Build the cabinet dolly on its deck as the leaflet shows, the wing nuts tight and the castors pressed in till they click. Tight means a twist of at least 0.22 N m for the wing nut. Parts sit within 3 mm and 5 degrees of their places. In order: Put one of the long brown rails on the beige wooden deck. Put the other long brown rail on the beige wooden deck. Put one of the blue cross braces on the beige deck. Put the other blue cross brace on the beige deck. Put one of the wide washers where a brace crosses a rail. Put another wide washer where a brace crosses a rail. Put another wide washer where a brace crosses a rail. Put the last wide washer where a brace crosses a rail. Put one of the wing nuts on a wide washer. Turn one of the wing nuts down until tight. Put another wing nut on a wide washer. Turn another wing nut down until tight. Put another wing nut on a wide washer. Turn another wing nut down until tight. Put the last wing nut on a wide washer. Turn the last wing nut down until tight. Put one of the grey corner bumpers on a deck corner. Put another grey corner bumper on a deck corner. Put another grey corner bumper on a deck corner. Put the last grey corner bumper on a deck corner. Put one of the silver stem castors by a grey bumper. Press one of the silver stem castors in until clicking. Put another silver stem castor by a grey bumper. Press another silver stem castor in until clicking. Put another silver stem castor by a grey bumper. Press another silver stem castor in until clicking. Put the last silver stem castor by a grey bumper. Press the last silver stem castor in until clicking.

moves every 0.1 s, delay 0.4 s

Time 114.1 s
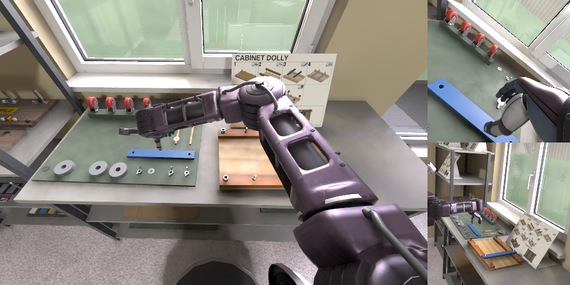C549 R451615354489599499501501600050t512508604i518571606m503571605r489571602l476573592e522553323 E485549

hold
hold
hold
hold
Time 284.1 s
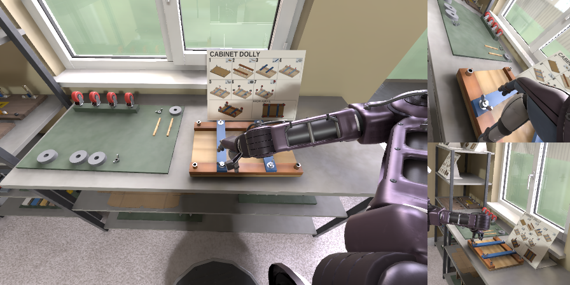C549 R510617335500600500451500587081t513490603i520589604m505589605r492534556l482533550e586550306 E485549

R498500500500484500500t500512502i500494501m500493500
R497500500500468500500t500517501i500488501m500488500
R497500500500460500500t500515501i500488501m500488500
R497500499500460500500t500510500i500492499m500488500e499488499
R496500500500462500500t500513500i500492499m500488500
R497500501500465500500t500514500i500490500m500488500e494499505
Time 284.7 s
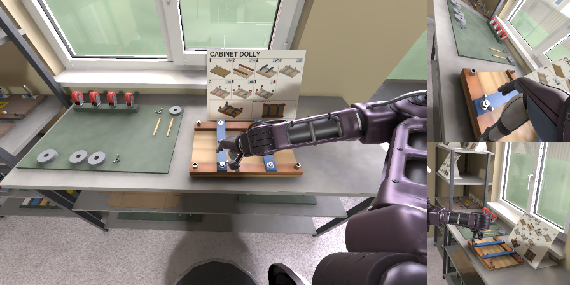C549 R510618335500600500433500574072t513498605i520583606m505584605r492534556l482533550e587549305 E485549

R497500502500466500500t500514500i500488500m500488500e499515503
R497501500500462500500i500488500m500488500
R496500499500458501500t500503500i500489500m500495500
R495499499499456501500t500502500i500494500m500494500
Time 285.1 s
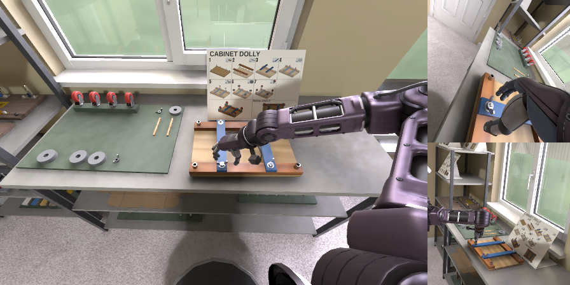C549 R509618335501600500405501530043t513514605i520571605m505569605r492534556l482533550e586545305 E485549

R495500499499455501500t500501499i500499499m500498499e473510519
R496501499500455500500t501511497i499496499m500493498r500500499l500500499e470506519
R496501499501455500500t500501500i500498500m500499500r499500500l500501500e465502520
R496501499500456500500t501509498i499494499m500495499r500500499l500500499e464498518
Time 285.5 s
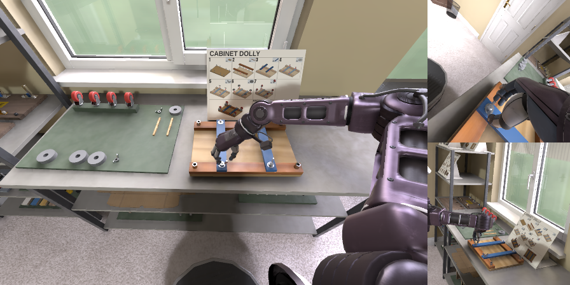C549 R508617335500600500404500474024t513522605i520558606m505559606r492534556l482533550e581552310 E485549

R496500500500458500500t501515494i499490497m500492497r500500497l500500498
R497500500501465500500t500496501i500501501m500501501r500500501l500500501
R498501500501474499500i501504501r500500501l500500501
R499505499501481499500m500506502
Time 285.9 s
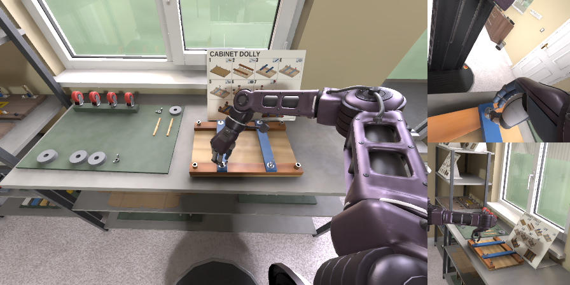C549 R506619335500600499438499421015t513527604i520555605m505554605r492534555l482533550e567554317 E485549

R499508499500487499500e477484506
R499512499500493500500
R499512500
R500509499
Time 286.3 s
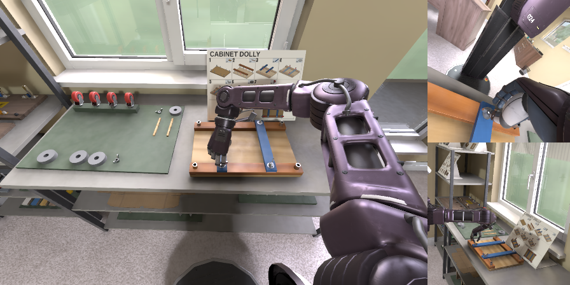C549 R506619336500600500475500403017t513525604i520555605m505555605r492534555l482533550e556552321 E485549

hold
hold
R499499498500502500500t500502500m500499500
R499500499500513500500t500505499i500499500
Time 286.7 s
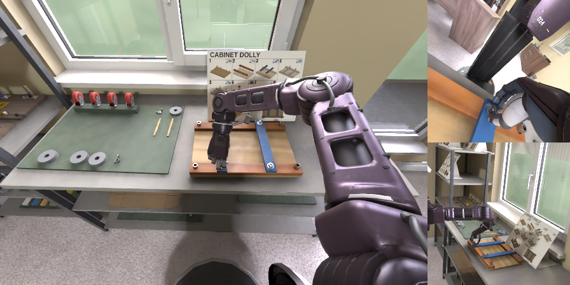C549 R506625336500600499481499402020t513523605i520555605m505555605r492534555l482533550e553552322 E485549

R500500499500526500500t501517494i499493498m500493497r500500498l500500499e518497495
R500500499500533500500t500506499i500498500m500498500r500499500l501500500
R499498499500534500500t502517494i499493498m500492497r500500498l501500499e529503491
R499498498500534500500t505528487i498489496m499486494r500500497l501500498e532509489
R499499499500534500500i498488495r500500497
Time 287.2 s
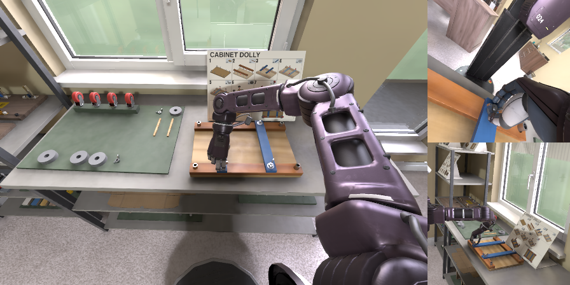C549 R506625336500600500469499405016t513526604i520555605m505555605r492534555l482533550e557551321 E485549

R498499499500534500500t505528486m498485493l500500498
R498499499501534500500t504523490i499491497m499488495r500500498l500500498
R498499499501534500500t502520492i499494498m499490496r500500498
R497499500500534501500t501517494i499496499m500492497r500500498l501500498
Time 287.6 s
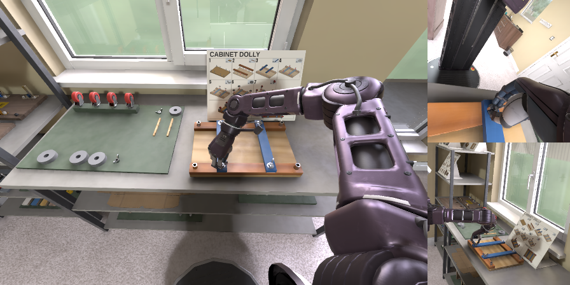C549 R506625335500600499428500431010t512529603i519550604m506553605r492534553l483533548e568553317 E485549

R498499500500535500500t501513496i500498500m500494498r500500498e517495489
R498499500501534500500t501510497i500500501m500496498r500500498l500501498e513495491
R498500500501532500500t501507498i500501501m500497499r500501498e511495492
R498500500500530500500t502505499i500503501m499498499e510501493
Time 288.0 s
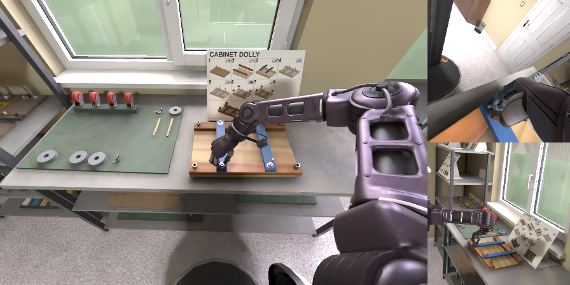C549 R505625335500600500404500472010t513529604i519550604m505552605r492533551l482533546e576550313 E485549

R499500500500531500500t503504499r499502500l500501500e512512492
R499500501500533500500t504504499m499498499r499501502l500500501
R499500502500535500500t504503499l500500502
R500500502501535500500t505504499r500500503l500499502
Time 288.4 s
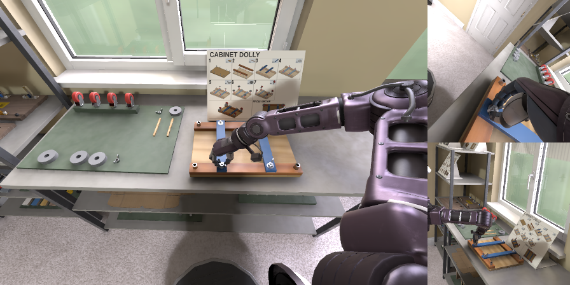C549 R505624335500600500402500519013t510527604i519550605m506554605r492534548l482534544e581548309 E485549

R500500502501536500500t506509498i500498499m499495498r500500501
R500500502501536500500t506514496i500496498m499492497r500500499l500500499
R500500502500535500500t507518495i499494498m499489496e485509510
R500499501500535500500t508520493i499495498m498487495r500501498l501501498
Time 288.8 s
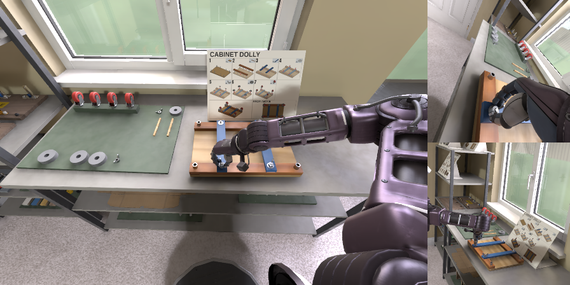C549 R505624335500600499420500560016t510525604i519553605m506555606r491535550l482534545e584556307 E485549

R498498500501535500500t507520493i499496499m499486494r500501498e477502516
R496499499500535500500t507518494i500497499m499489495l500501498e467489521
R495499500500534500500t509516495m500501501r500501498
R496499500500534499500t511512497i499498500m500503502
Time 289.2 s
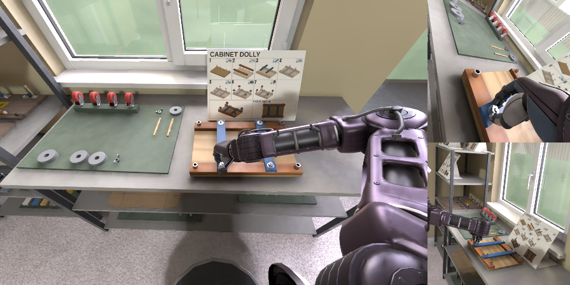C549 R505625336500600500459500591014t511526604i519549604m506556606r491535550l482534545e579561310 E485549

R498499501500525499500t511508499i499499500m501503502e452455516
Rt511504500i499500500
Rt511502500r500499501l501500501
Rt511502501m500499500r500499502l501499502
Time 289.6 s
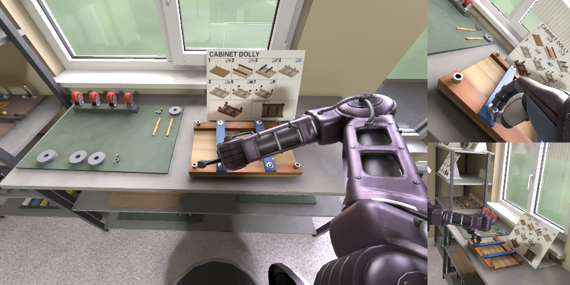C549 R505624336499600500506500600006t506530603i520550604m504549603r492536547l482535543e563551319 E485549

Rt509501501i500501501r500499503l501499503
R498499501500492499500r500499503l500499503
R498499501500481499500t510501501r500499503l500499503e512491496
R498499500500481500500r500499503
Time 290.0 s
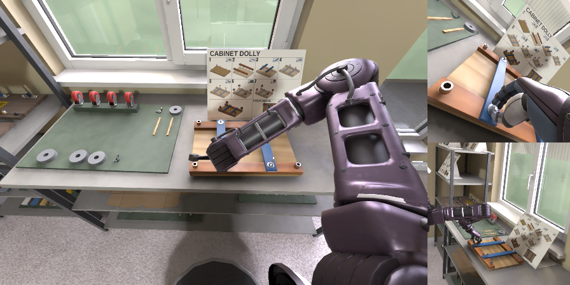C549 R505623336499600500522500598008t504530603i520550604m505551605r492536547l482535543e558544321 E485549

R498499500500490500500l500500502
R497500500m500501500r500500502
hold
hold
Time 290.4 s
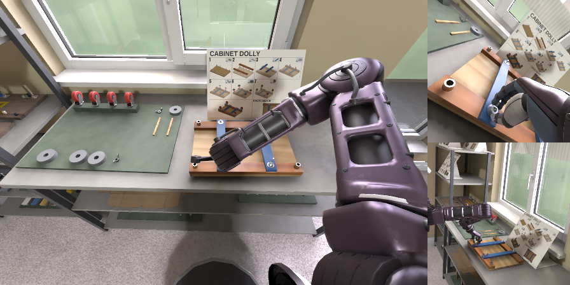C549 R505624336500600501506499600010t505527604i520551605m505550605r492534551l482533547e561543320 E485549

R497492500l501500501
R495480499499498500500r500500501
R487476498499494500500t506502500i500502500m500502501
R476481496500489499500t504495501i500505500m500505501
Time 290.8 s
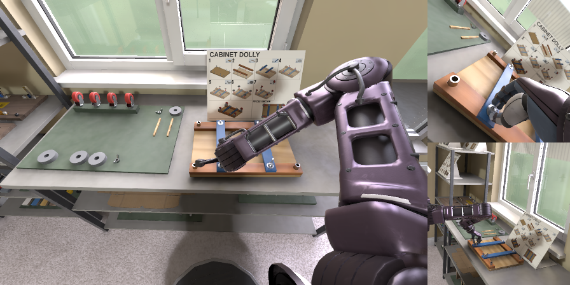C549 R505624336499600501501499600011t507527604i520551605m505550605r492534554l482533548e562543319 E485549

R466490495500484499500t501491500i500508500m500508500r500499501l500499501e480489505
R457496494500479500500t500490500m500507500e472492506
R452500493500476500500m500505500
R450501493500475500500t500497500
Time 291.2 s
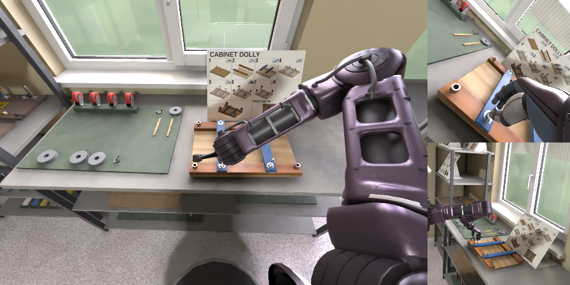C549 R501616336500600501493499600011t512529604i520553605m505552605r492534554l482533549e561538319 E485549

R450502493500475500500e467499505
R450502493500475500500
R450502493500475500500
R450502493500475500500
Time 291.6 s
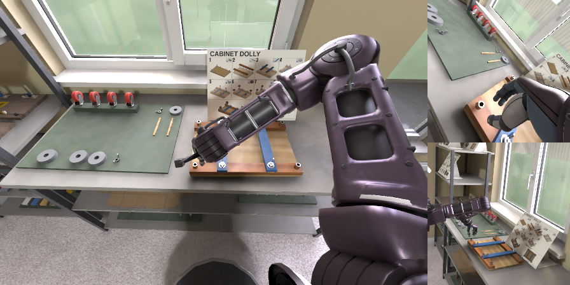C549 R482615333500600501462499593027t512519604i520559605m505559605r492533555l482532550e549536321 E485549

R450503493500475500500e464500499
R450503493500475501500e467506499
R450502493500475501500e470514499
R450502494500476500500e473522499
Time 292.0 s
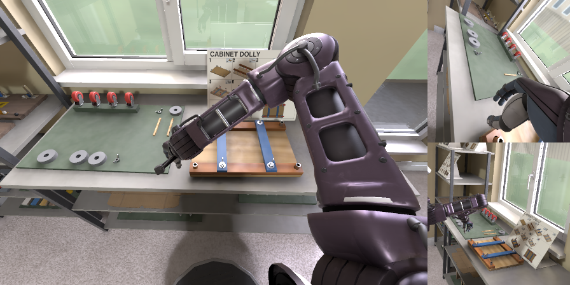C549 R462617331501600501432500574028t512519604i520559605m505560605r492533555l482532550e534536323 E485549

R450503494500475500500e472527498
R451503493500475501500e468525495
R455502494500478501500e470529494
R460501495500481501500e474530493
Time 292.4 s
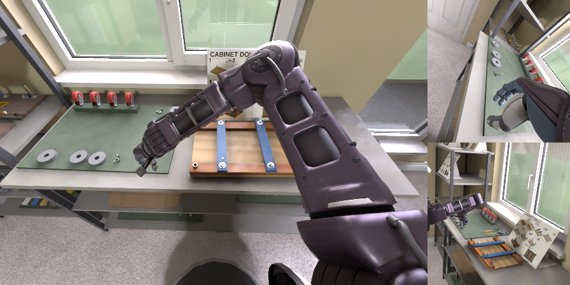C549 R441618328501600501411500546028t512519604i520559605m505560605r492533555l482532550e521541322 E485549

R470502496500485501500e480529492
R479502496501489501500e485527494
R488500498501494500500e493516495
hold
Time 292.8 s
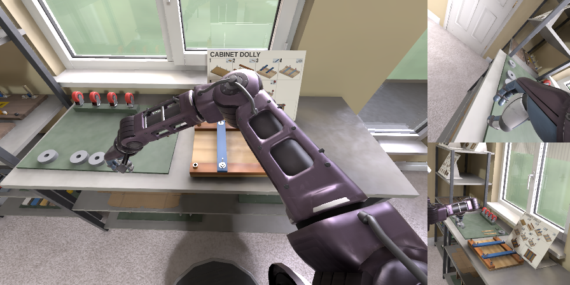C549 R423620326501600500401501516028t512519604i520559605m505560605r492533555l482532550e509553320 E485549

R499498500
hold
hold
hold
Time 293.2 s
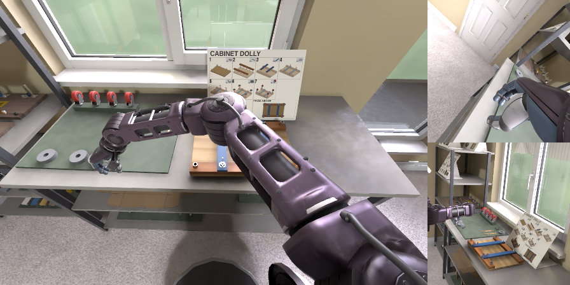C549 R417619325500600501400500505028t512519604i520559605m505560605r492533555l482532550e504560317 E485549

hold
R501499499
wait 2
R500500499
hold
B502500500
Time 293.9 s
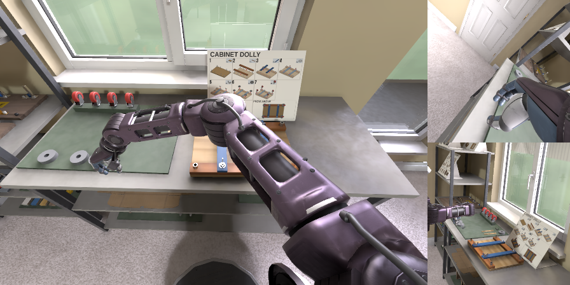C549 R417619326500600501400500505028t512519604i520559605m505560605r492533555l482532550e504560318 E485549

B511502500
B526505500
B541508500
B550510500
B550510500
B542509499
